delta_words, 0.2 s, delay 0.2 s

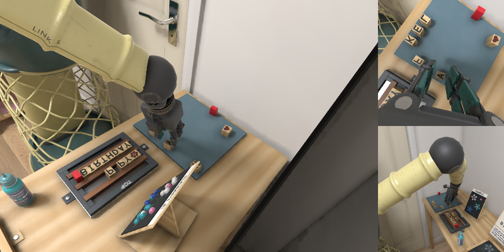R -8 468 429, 14 94 30, 90 1 -44, 33. Camera 536, 7 71 70, 99 -10 0

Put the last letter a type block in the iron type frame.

R right 6 down 2 away 4 cw 3
